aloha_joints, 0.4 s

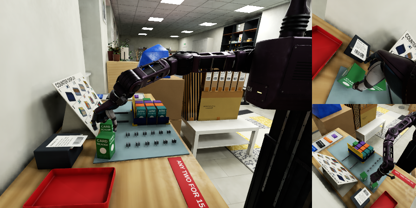R joints 87 -1 -106 49 64 -57 68, 663 51 125, 0 0 -100, 100 -7 0, 43, tips 13 2 104, 13 78 105, 5 37 62, -8 34 55, -18 33 50. Torso joints 754. Base. Camera 462 544 386, 3 -95 -30, -100 -4 4
[1.525, -0.018, -1.855, 0.856, 1.114, -0.998, 1.186, 0.53, 0.013, 0.002, 0.104, 0.013, 0.078, 0.105, 0.005, 0.037, 0.062, -0.008, 0.034, 0.055, -0.018, 0.033, 0.050, 0.754, 0.000, 0.000, 0.000]

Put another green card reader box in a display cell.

[1.525, -0.014, -1.855, 0.857, 1.114, -0.997, 1.183, 0.53, 0.013, 0.002, 0.105, 0.013, 0.077, 0.105, 0.005, 0.036, 0.062, -0.008, 0.034, 0.055, -0.017, 0.033, 0.050, 0.754, 0.000, 0.000, 0.000]
